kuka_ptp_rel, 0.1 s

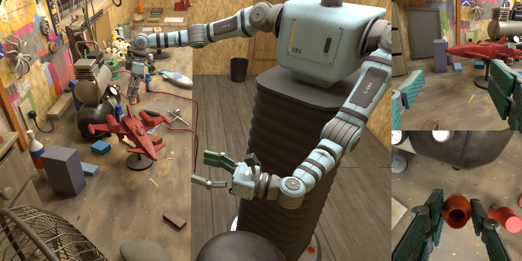R joints 21 65 44 63 -71 -14, 341 -677 103, 27 -12 -95, -45 -89 -2, 33. L joints 35 -3 48 90 -66 83, 550 -29 172, 37 -93 -1, -93 -37 1, 80. Torso joints 486. Camera 976 361 687, -59 -58 -56, -70 71 1

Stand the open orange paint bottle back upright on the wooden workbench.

R: PTP_REL {A1 1.68, A2 -1.07, A3 -3.34, A4 -0.78, A5 1.60, A6 -2.04}
R: GRIP(23.5)
L: PTP_REL {A1 -0.05, A2 -0.02, A3 0.12, A4 -0.05, A5 0.01, A6 0.06}
